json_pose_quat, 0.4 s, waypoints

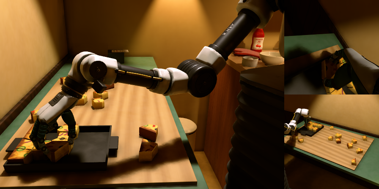R 644 -227 69, 2 1 -100, 98 20 2, 52, tips 14 12 124, 24 79 125, 6 80 125, -10 43 56, -22 42 51. Base. Camera 692 406 439, -39 -85 -36, -91 42 1
{"arm": {"position": [0.644, -0.227, 0.069], "rotation": [0.004, 0.633, 0.774, 0.009], "gripper": 0.052, "thumb": [0.014, 0.012, 0.124], "index": [0.024, 0.079, 0.125], "middle": [0.006, 0.080, 0.125], "ring": [-0.010, 0.043, 0.056], "little": [-0.022, 0.042, 0.051]}, "base": [0.000, 0.000, 0.000]}

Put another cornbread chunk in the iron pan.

{"arm": {"position": [0.644, -0.226, 0.054], "gripper": 0.037, "thumb": [0.014, 0.021, 0.123], "index": [0.023, 0.075, 0.125], "middle": [0.006, 0.075, 0.124], "little": [-0.021, 0.041, 0.052]}, "base": [0.000, 0.000, 0.001]}
